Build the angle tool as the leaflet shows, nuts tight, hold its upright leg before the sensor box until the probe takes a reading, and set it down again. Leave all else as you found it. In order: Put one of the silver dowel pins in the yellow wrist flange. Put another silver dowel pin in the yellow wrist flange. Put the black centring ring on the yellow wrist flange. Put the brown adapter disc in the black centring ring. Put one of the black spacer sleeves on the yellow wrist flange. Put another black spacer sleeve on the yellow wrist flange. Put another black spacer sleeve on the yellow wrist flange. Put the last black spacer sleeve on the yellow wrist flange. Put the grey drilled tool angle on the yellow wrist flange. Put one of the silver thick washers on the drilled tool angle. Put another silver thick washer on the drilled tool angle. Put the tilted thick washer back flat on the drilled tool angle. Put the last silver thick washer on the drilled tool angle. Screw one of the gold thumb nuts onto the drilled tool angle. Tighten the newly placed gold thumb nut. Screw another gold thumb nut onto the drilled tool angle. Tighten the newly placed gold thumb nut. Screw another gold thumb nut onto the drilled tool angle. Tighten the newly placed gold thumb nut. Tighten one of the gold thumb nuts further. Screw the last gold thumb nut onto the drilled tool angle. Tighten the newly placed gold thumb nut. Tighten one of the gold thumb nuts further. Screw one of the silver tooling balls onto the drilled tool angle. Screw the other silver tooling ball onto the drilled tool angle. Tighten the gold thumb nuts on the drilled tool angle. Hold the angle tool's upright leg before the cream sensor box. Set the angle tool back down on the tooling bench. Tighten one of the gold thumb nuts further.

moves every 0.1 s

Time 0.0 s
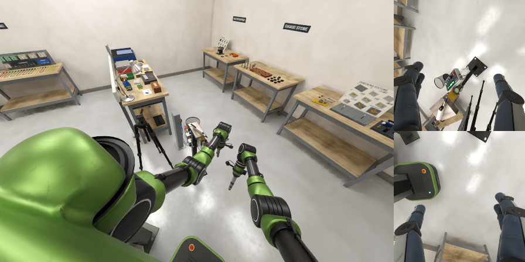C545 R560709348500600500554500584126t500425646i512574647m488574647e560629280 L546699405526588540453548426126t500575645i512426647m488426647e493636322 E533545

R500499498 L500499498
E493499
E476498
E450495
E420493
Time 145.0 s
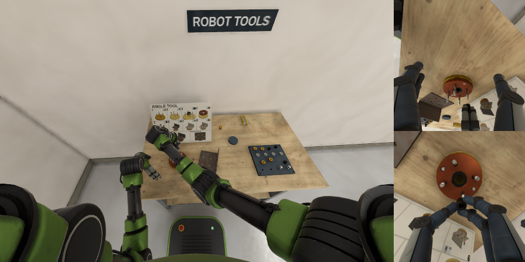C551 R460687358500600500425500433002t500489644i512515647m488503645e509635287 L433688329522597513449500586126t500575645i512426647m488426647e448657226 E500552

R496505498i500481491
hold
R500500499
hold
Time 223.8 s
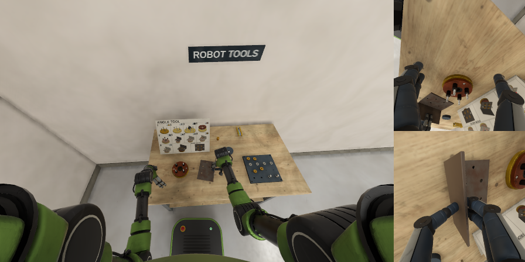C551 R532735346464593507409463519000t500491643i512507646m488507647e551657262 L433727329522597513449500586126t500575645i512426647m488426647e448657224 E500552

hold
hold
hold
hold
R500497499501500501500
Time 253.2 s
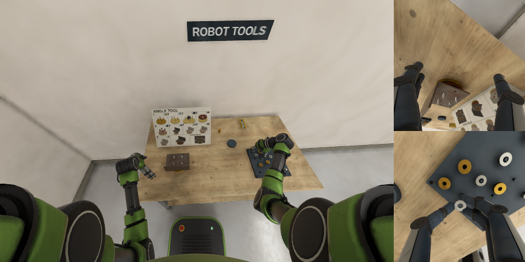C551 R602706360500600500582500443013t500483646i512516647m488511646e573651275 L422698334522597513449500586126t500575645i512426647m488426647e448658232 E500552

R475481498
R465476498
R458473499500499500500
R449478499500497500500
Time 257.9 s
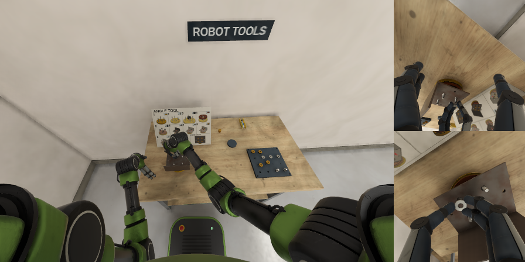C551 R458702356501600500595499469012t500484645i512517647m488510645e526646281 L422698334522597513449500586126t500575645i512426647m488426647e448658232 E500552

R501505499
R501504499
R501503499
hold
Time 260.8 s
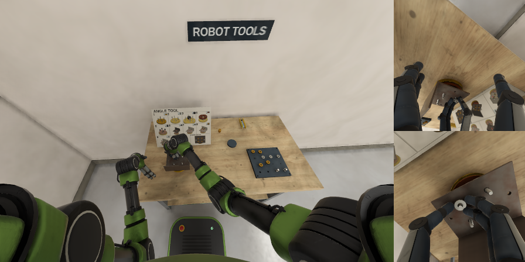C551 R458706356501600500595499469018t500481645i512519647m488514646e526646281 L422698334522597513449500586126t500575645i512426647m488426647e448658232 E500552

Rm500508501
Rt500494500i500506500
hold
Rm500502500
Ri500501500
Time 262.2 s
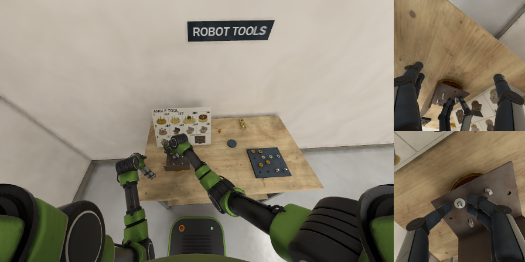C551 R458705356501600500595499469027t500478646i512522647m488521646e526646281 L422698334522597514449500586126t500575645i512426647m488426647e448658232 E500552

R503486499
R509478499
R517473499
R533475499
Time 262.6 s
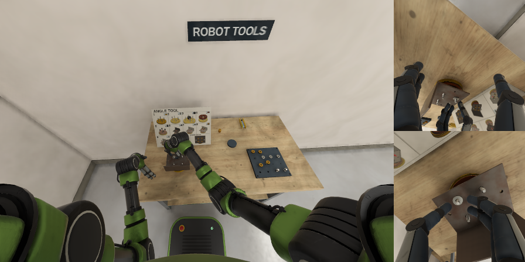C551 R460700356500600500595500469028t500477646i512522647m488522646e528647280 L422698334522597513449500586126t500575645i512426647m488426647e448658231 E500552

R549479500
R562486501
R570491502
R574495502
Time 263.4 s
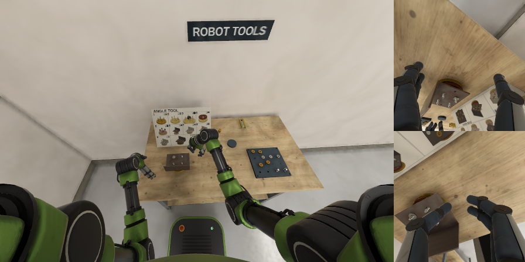C551 R501694358500600500595500468028t500477646i512522647m488522646e545654271 L422698334522597514449500586126t500575645i512426647m488426647e448658232 E500552

R577500500500506499500
R576501501500507499500
R575500502500507500500
R576499503500507500500
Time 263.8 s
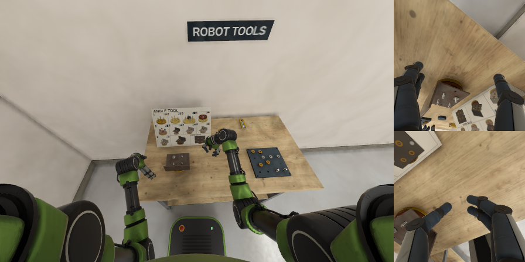C551 R524694359500600500592500461028t500477646i512522647m488522646e551656267 L422698334522597514449500586126t500575645i512426647m488426647e448658232 E500552

R577498503500507499500
R577498502500507499500
R576498500500507499500
R575497499499506499500
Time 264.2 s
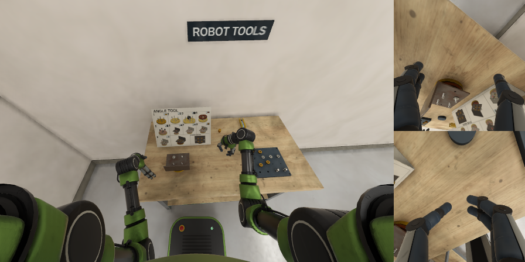C551 R546694360500600500589501455028t500477646i512522647m488522646e556656267 L422698334522597514449500586126t500575645i512426647m488426647e448658232 E500552

R575497498500506499500
R574496498500506499500
R574497497500507499500
R576499499500507499500
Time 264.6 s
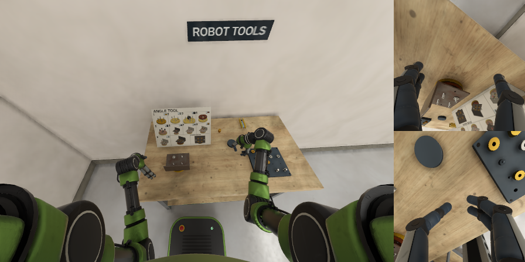C551 R572693360500600500586500448028t500477646i512522647m488522646e562655269 L422698334522597514449500586126t500575645i512426647m488426647e448658232 E500552

R578501500500507500500
R577500503500507500500
R575499503500507500500
R572499503500506499500
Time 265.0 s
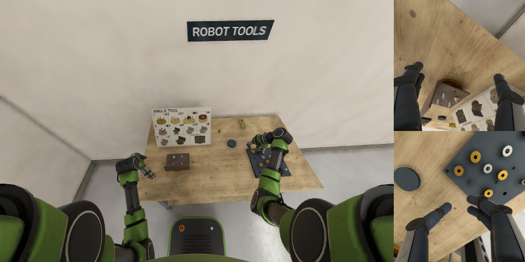C551 R596693360499600500581501442028t500477646i512522647m488522646e571652275 L422698334522597514449500586126t500575645i512426647m488426647e448658232 E500552

R569502501500505499500
R564510501
R559517501
R552522501
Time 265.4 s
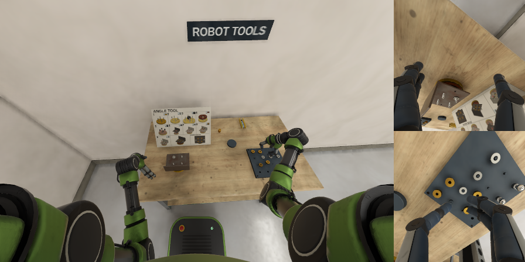C551 R617696361499600500579500438028t500477646i512522647m488522646e581647281 L422698334522597514449500586126t500575645i512426647m488426647e448658232 E500552

R545523501
R534523500
R524522499
R514519498
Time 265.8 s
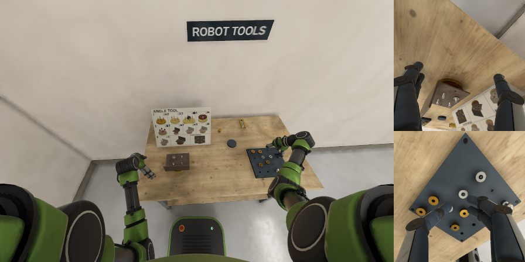C551 R630704362499600500579500438028t500477646i512522647m488522646e588642285 L422698334522597514449500586126t500575645i512426647m488426647e447658231 E500552

R507516498
hold
hold
R500501499
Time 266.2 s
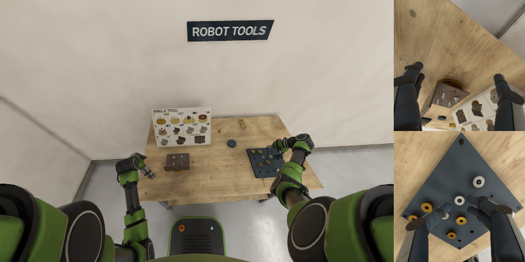C551 R632708362500600500579500438028t500477646i512522647m488522646e590641285 L422698334522597514449500586126t500575645i512426647m488426647e447658231 E500552

hold
hold
hold
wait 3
R497498499
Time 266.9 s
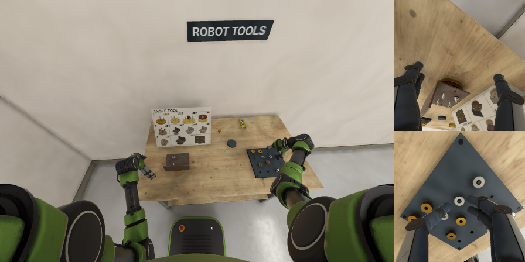C551 R632708362500600500579500438028t500477646i512522647m488522646e590641285 L422698334522597513449500586126t500575645i512426647m488426647e447658231 E500552

hold
hold
hold
hold
R499501499
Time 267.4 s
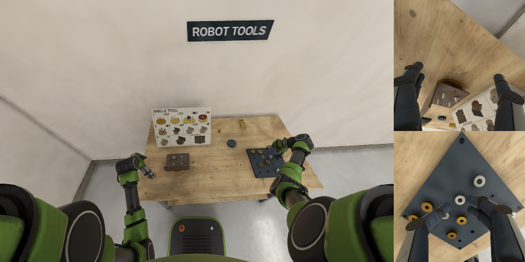C551 R631708362500600500579500438028t500477646i512522647m488522646e590641285 L422698334522597513449500586126t500575645i512426647m488426647e447658231 E500552

R499503500
R499507499
R499509499
R499511498
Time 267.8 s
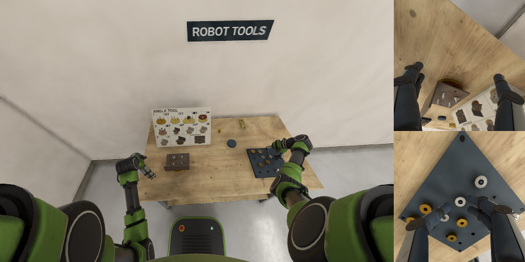C551 R631710362500600500579500438028t500477646i512522647m488522646e590641285 L422698334522597513449500586126t500575645i512426647m488426647e447658231 E500552

R499512498
R499510499
R499508499
hold
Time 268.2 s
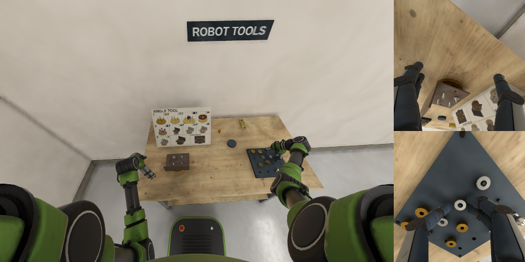C551 R631714362500600500579500438028t500477646i512522647m488522646e590640286 L422698334522597513449500586126t500575645i512426647m488426647e447658231 E500552

hold
hold
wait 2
Rt500506500i500495500m500495500
hold
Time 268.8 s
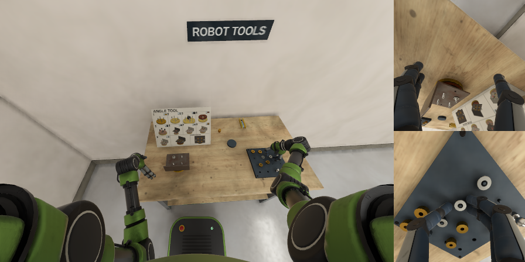C551 R631714361500600500579500438023t500479646i512520647m488520647e590640286 L422698334522597513449500586126t500575645i512426647m488426647e447658231 E500552

Rt500506500i500495500m500495500
Rt500506500i500495500m500495500
Rt500506500i500495500m500495500
Rt500500499i500499500m500495500
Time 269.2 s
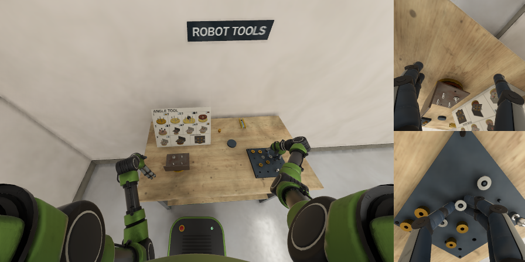C551 R631714362500600500579500438016t500484646i512517647m488516647e590640286 L422698334522597513449500586126t500575645i512426647m488426647e447658231 E500552

Rt500504498i500497498m500498499
Rt500507497i500494498m500497498
R500499500t500509497i500494498m500497498
Rm500496498
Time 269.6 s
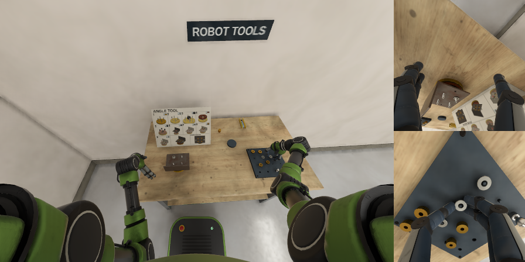C551 R631714362500600500579500438014t500485645i512517647m488515646e590640286 L422698334522597513449500586126t500575645i512426647m488426647e447658231 E500552

Ri500493498
hold
R499498499
R499493499
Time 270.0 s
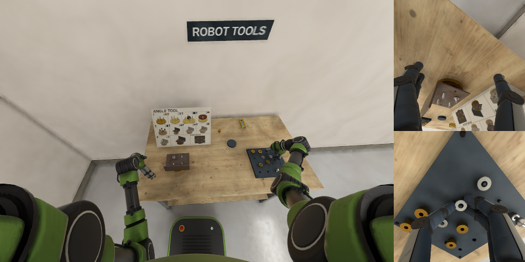C551 R631714362500600500579500438014t500485645i512517647m488515646e590640286 L422698334522597513449500586126t500575645i512426647m488426647e447658231 E500552

R499488498
R497479499
R493473499
R484468498
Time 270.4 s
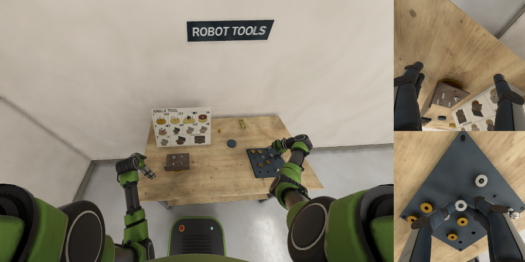C551 R630708362500600500579500438014t500485645i512517647m488515646e589641285 L422698334522597513449500586126t500575645i512426647m488426647e447658231 E500552

R473466497500499500500
R460466495499497500500
R450469495499494500500
R441477493499490500500
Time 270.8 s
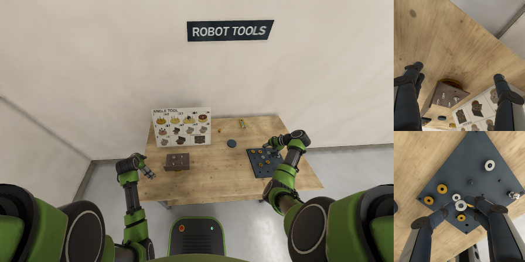C551 R618698361500600500581499441014t500485645i512517647m488515646e582646281 L422698334522597513449500586126t500575645i512426647m488426647e447658232 E500552

R434486492500488500500
R429494490500486500500
R426497489500486501500
R425499488500485501500
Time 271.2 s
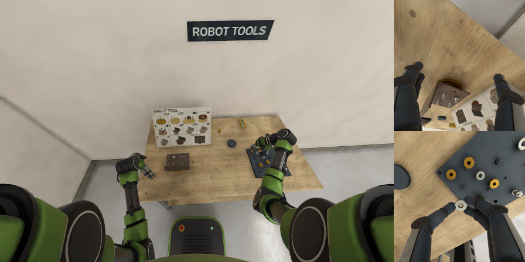C551 R596696358501600500589499454014t500485645i512517647m488515646e572651275 L422698334522597513449500586126t500575645i512426647m488426647e448658232 E500552

R425499488500486501500
R425500489500485501500
R425501490500485501500
R425501491500485501500
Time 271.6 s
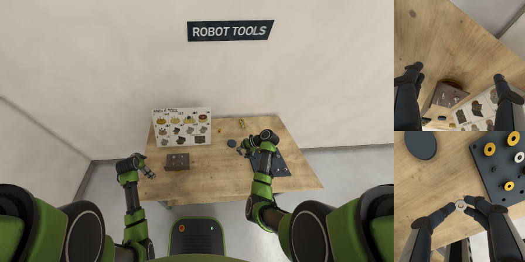C551 R576696355501600500594499467014t500485645i512517647m488515646e563655269 L422698334522597513449500586126t500575645i512426647m488426647e448658232 E500552

R424501491500486500500
R423502491500486500500
R422502491500486501500
R423502491500485501500
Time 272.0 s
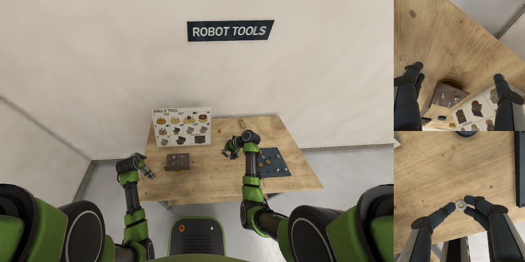C551 R549696352501600500599499484014t500485645i512517647m488515646e557656265 L422698334522597513449500586126t500575645i512426647m488426647e448658232 E500552

R426501491500485501500
R427500490500485501500
R428499490500487501500
R426499491500490501500
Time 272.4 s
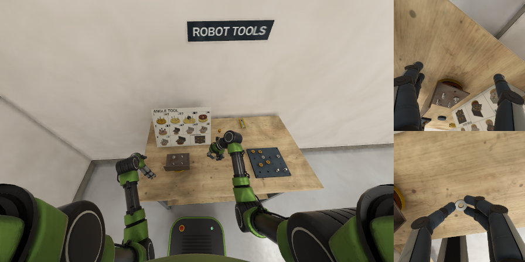C551 R528697350501600500600499498014t500485645i512517647m488515646e552656265 L422698334522597513449500586126t500575645i512426647m488426647e448658232 E500552

R424500491500494501500
R423500492t500506498i500492497m500496499
R423500492
R425499492
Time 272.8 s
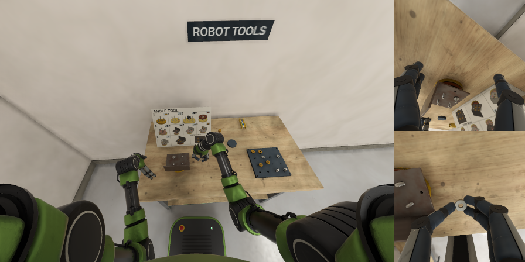C551 R501697347501600500600499503014t500485645i512517647m488515646e547655267 L422698334522597513449500586126t500575645i512426647m488426647e448658232 E500552

R426498491
R430496491
R435496492
R441498494
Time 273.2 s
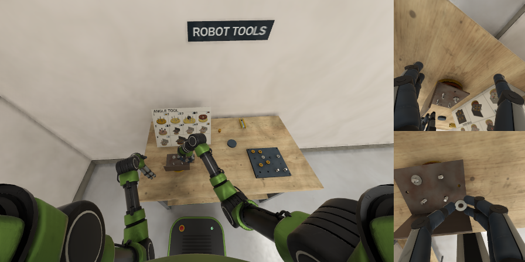C551 R479696345501600500600499503014t500485645i512517647m488515646e540654270 L422698334522597513449500586126t500575645i512426647m488426647e448658232 E500552

R447503496
R455507496
R462510497
R471511497
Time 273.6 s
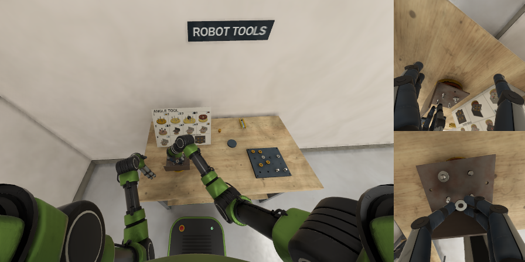C551 R465699344501600500600499503014t500485645i512517647m488515646e533651274 L422698334522597513449500586126t500575645i512426647m488426647e448658232 E500552

R477511497
R484510497
R490509497
R495506498
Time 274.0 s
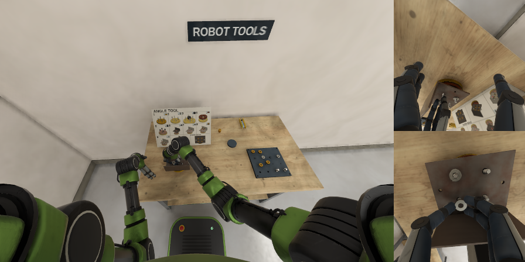C551 R459702343501600500600499503014t500485645i512517647m488515646e530650275 L422698334522597513449500586126t500575645i512426647m488426647e448658232 E500552

hold
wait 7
R502500499
hold
hold
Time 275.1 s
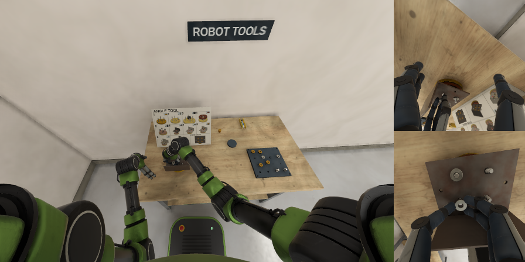C551 R459703343500600500600500503014t500485645i512517647m488515646e530650275 L422698334522597513449500586126t500575645i512426647m488426647e448658232 E500552

R502500499
R502500499
R502501499
R502502499
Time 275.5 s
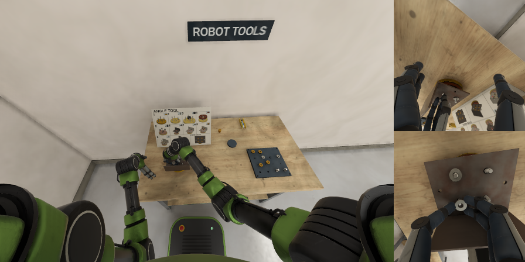C551 R460703343500600500600500503014t500485645i512517647m488515646e530650275 L422698334522597513449500586126t500575645i512426647m488426647e448658232 E500552

R501503499
R501504499
R500504499
R500504499
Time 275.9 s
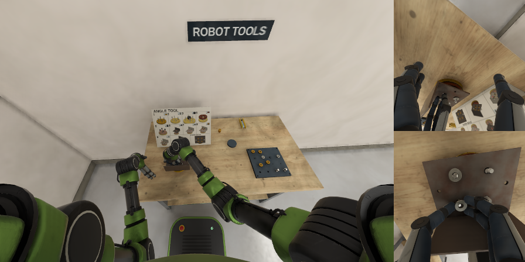C551 R460705343500600500600500503009t500487645i512514646m488513646e530650275 L422698334522597514449500586126t500575645i512426647m488426647e448658232 E500552

R500504499
Rt500504499i500498500
R501501499t500502500i500500501m500499500
Rt500502500m500499500
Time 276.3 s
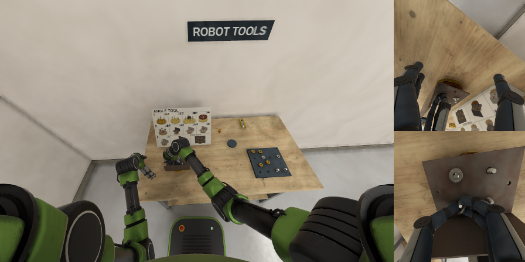C551 R459705343500600500600500503003t500491644i512510645m488511645e530650275 L422698334522597513449500586126t500575645i512426647m488426647e448658232 E500552

Rt500502499m500499500
Rt500503499i500498500m500498500
hold
Rt500503499
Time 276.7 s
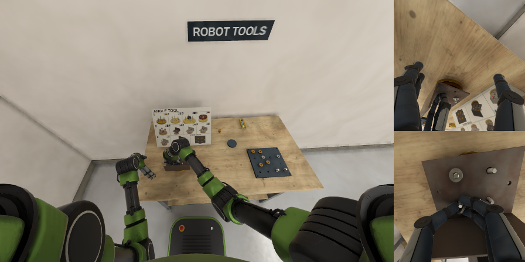C551 R459705343500600500600500503001t500491644i512509645m488509645e530650275 L422698334522597513449500586126t500575645i512426647m488426647e448658232 E500552

Rm500498499
Rt500504499i500499499
Rm500499500
hold
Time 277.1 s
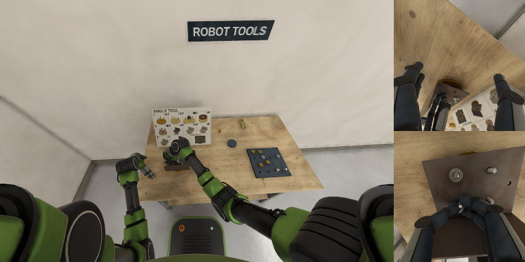C551 R459705343500600500600500503000t500492644i512508645m488508645e530650275 L422698334522597514449500586126t500575645i512426647m488426647e448658232 E500552

Rt500502499i500501500m500501500
Rt500495500i500506501m500506501
Rt500488502i500511502m500512502
Rt500486502i500512502m500512502
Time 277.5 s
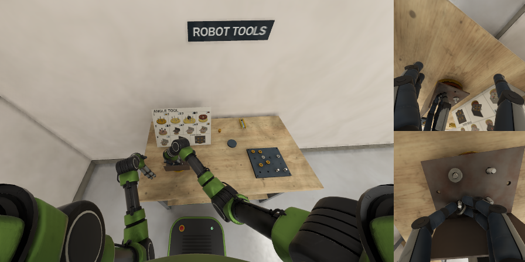C551 R460706343500600500600500503014t500484645i512516646m488516646e530650275 L422698334522597513449500586126t500575645i512426647m488426647e448658232 E500552

Rt500490501m500509501
hold
Rt500497500i500502500
Rt500499500
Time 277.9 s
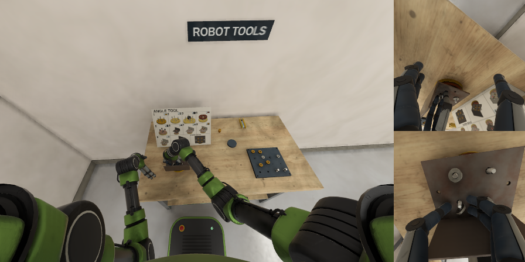C551 R459705343500600500600500503028t500476646i512522647m488522647e530650275 L422698334522597513449500586126t500575645i512426647m488426647e448658232 E500552

R501499499
hold
R501498499
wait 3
R502493499
R504486499
